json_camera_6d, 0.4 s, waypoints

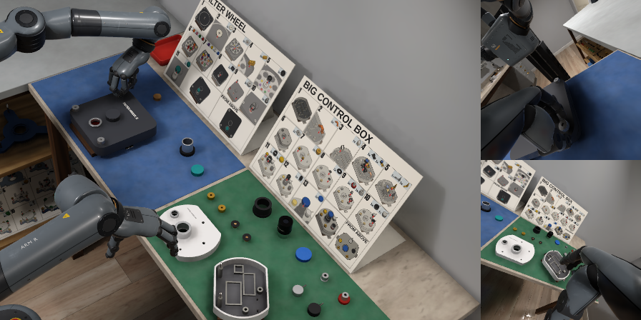R -201 172 1332, -8 70 71, 93 -20 30, 96, tips 17 -13 122, 29 106 123, 6 107 125, -18 107 121. L -335 -209 1925, -8 69 72, 68 -49 55, 29, tips 16 -24 124, 26 -69 124, 6 -70 124, -13 -40 67. Base. Camera 2180, 8 -70 -71
{"right": {"position": [-0.201, 0.172, 1.332], "rotation": [-0.347, -0.689, 0.637, 0.934, -0.196, 0.298], "gripper": 0.096, "thumb": [0.017, -0.013, 0.122], "index": [0.029, 0.106, 0.123], "middle": [0.006, 0.107, 0.125], "ring": [-0.018, 0.107, 0.121]}, "left": {"position": [-0.335, -0.209, 1.925], "rotation": [-0.730, -0.531, 0.430, 0.679, -0.488, 0.549], "gripper": 0.029, "thumb": [0.016, -0.024, 0.124], "index": [0.026, -0.069, 0.124], "middle": [0.006, -0.070, 0.124], "ring": [-0.013, -0.040, 0.067]}, "base": [0.000, 0.000, 0.000]}

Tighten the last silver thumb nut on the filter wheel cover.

{"right": {"position": [-0.202, 0.172, 1.333], "rotation": [-0.347, -0.689, 0.636, 0.934, -0.196, 0.298], "gripper": 0.096, "thumb": [0.017, -0.013, 0.122], "index": [0.029, 0.106, 0.124], "middle": [0.006, 0.107, 0.125], "ring": [-0.018, 0.107, 0.121]}, "left": {"position": [-0.337, -0.210, 1.925], "rotation": [-0.997, -0.048, -0.065, -0.011, -0.715, 0.699], "gripper": 0.029, "thumb": [0.017, -0.024, 0.124], "index": [0.025, -0.069, 0.124], "middle": [0.006, -0.071, 0.124], "ring": [-0.013, -0.040, 0.067]}, "base": [0.000, 0.000, 0.000]}
